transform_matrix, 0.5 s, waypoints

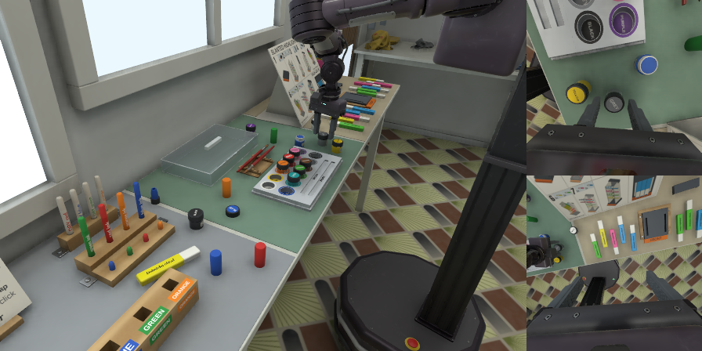R 406 -180 357, 0 0 -100, 11 -99 0, 110. L 404 100 43, 0 0 -100, 100 -3 0, 48. Base. Camera -118 1073 529, 53 -67 -52, -77 -64 4
right matrix: 0.994 0.110 0.002 0.406 0.110 -0.994 -0.002 -0.180 0.001 0.002 -1.000 0.357; gripper: 0.110
left matrix: 0.031 1.000 0.001 0.404 1.000 -0.031 0.003 0.100 0.003 0.001 -1.000 0.043; gripper: 0.048
base: 0.000 0.000 0.000

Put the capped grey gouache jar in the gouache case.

right matrix: 0.994 0.110 0.002 0.406 0.110 -0.994 -0.003 -0.180 0.002 0.003 -1.000 0.357
left matrix: 0.030 1.000 0.003 0.403 1.000 -0.030 0.003 0.100 0.003 0.003 -1.000 0.037; gripper: 0.029
